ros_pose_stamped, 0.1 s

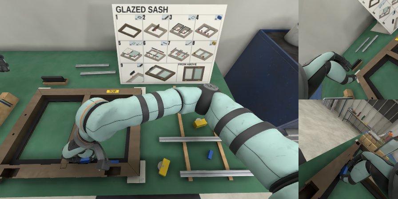R 243 190 27, -15 -1 -99, -11 99 1, 13, tips 14 22 104, 14 57 105, 6 38 52. L 437 401 199, 0 -1 -100, -100 1 0, 20, tips 13 -23 105, 18 -56 105, 4 -55 106. Base. Camera 183 0 430, 56 -2 -83, -3 -100 1
right_pose: {position: {x: 0.2431, y: 0.1903, z: 0.0274}, orientation: {x: 0.058, y: -0.995, z: 0.000, w: 0.077}}
right_gripper: {position: 0.0128}
right_thumb: {thumb_x: 0.0135, thumb_y: 0.0218, thumb_z: 0.1044}
right_index: {index_x: 0.0137, index_y: 0.0568, index_z: 0.1050}
right_middle: {middle_x: 0.0057, middle_y: 0.0375, middle_z: 0.0524}
left_pose: {position: {x: 0.4367, y: 0.4007, z: 0.1994}, orientation: {x: 0.705, y: -0.709, z: 0.004, w: 0.001}}
left_gripper: {position: 0.0199}
left_thumb: {thumb_x: 0.0128, thumb_y: -0.0231, thumb_z: 0.1045}
left_index: {index_x: 0.0176, index_y: -0.0556, index_z: 0.1051}
left_middle: {middle_x: 0.0037, middle_y: -0.0554, middle_z: 0.1055}
base: {forward: 0.0000, left: 0.0000, turn_left: 0.000}

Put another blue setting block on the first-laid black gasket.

right_pose: {position: {x: 0.2424, y: 0.1925, z: 0.0253}, orientation: {x: 0.052, y: -0.995, z: -0.007, w: 0.082}}
right_gripper: {position: 0.0000}
right_thumb: {thumb_x: 0.0145, thumb_y: 0.0377, thumb_z: 0.1002}
right_index: {index_x: 0.0152, index_y: 0.0419, index_z: 0.1010}
right_middle: {middle_x: 0.0056, middle_y: 0.0375, middle_z: 0.0523}
left_pose: {position: {x: 0.4368, y: 0.4005, z: 0.1994}, orientation: {x: 0.705, y: -0.709, z: 0.003, w: 0.001}}
left_gripper: {position: 0.0203}
left_thumb: {thumb_x: 0.0128, thumb_y: -0.0232, thumb_z: 0.1045}
left_index: {index_x: 0.0173, index_y: -0.0561, index_z: 0.1050}
left_middle: {middle_x: 0.0037, middle_y: -0.0556, middle_z: 0.1056}
base: {forward: 0.0001, left: -0.0001, turn_left: 0.000}
